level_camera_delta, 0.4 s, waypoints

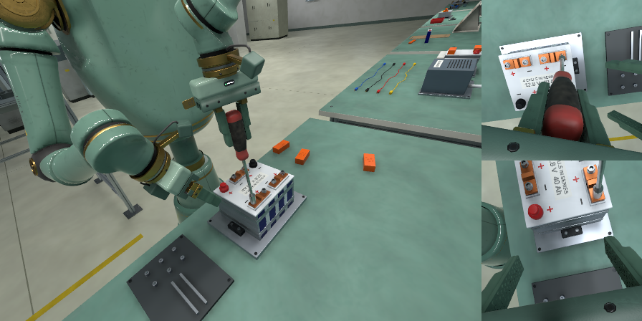R -137 304 346, 34 86 37, 73 0 -68, 94. L -37 200 377, 6 100 -5, -90 3 -43, 30. Base. Camera 504, -9 57 82, 99 15 0

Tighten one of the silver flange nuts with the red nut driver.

R500500501500499499500 L500500499499508499490 B500500500
